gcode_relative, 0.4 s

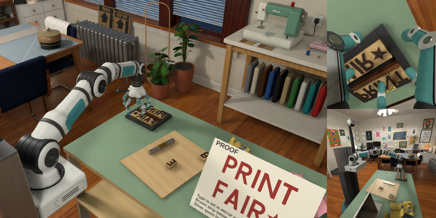R 762 208 58, -3 2 -100, 100 0 -3, 105, tips 0 -63 147, 63 -21 146, 35 48 147, -35 49 147, -63 -20 146. Base. Camera -299 -827 1044, 65 52 -56, 63 -78 1

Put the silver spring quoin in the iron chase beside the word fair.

G91 G1 X-17.4 Y-42.2 Z15.3 A-0.9 B0.0 C-21.5 S142.5
M100 (thumb) 0.0 -13.9 0.1
M100 (index) 13.6 -4.1 0.0
M100 (middle) 8.6 11.8 0.4
M100 (ring) -8.0 11.2 0.4
M100 (little) -13.5 -4.9 -0.1
